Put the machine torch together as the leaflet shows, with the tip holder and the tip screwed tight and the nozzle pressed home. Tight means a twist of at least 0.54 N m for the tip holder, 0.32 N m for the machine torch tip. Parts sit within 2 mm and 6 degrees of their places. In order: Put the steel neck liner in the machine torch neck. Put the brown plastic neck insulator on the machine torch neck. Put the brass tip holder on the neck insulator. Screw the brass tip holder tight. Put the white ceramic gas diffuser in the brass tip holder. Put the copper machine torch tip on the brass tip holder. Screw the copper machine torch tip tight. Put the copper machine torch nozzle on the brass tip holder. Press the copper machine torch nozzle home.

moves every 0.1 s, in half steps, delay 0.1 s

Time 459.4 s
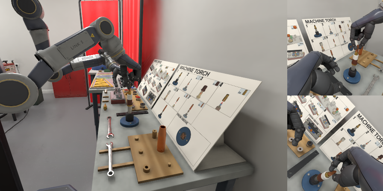C518 R485537392498600500587501550000t506541624i524553624m506545572r490541565l479540558e421527327 L468544425503575434404520519025t515473624i523433626m506433626r490460566l479460559e377533433

R498500500t507504499i498496498
Rt507504498i497496497
Rt508505498
Rt509505498i497496498
Rt509506498i497495498
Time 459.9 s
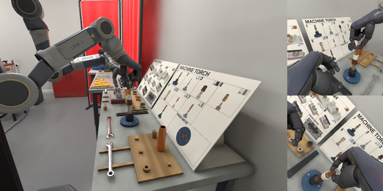C518 R485537392498600501587501550000t508539623i520555624m506545572r490541565l479540558e421527327 L468544425503575434404520519025t515473624i523433626m506433626r490460566l479460559e377533433

Rt509507498
hold
Rt504499500i498502500
Rt504496500i499505500
Rt503496500i499505500
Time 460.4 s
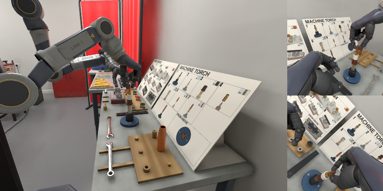C518 R485537392498600501587501550001t513536624i516558625m506545572r490541565l479540558e421527327 L468544425503575434404520519025t515473624i523433626m506433626r490460566l479460559e377533433

Rt499497499i502504500
Rt493500500i505501500
Rt490503500i509497500
Rt490505500i509495500
Rt496506500i505494500
